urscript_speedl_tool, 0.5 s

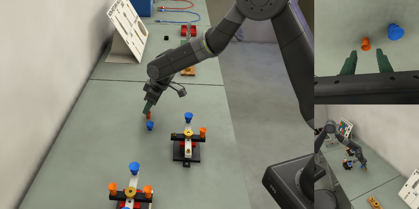R -34 618 783, -34 93 11, -32 0 -95, 40. Base. Camera 1522, 0 61 79, 100 0 0

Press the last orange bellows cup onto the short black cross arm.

speedl(in_tool([0.021, 0.001, 0.053, 0.00, 0.00, 0.00]), a=5)
rq_move(163)
set_base([0.000, 0.000, 0.000])
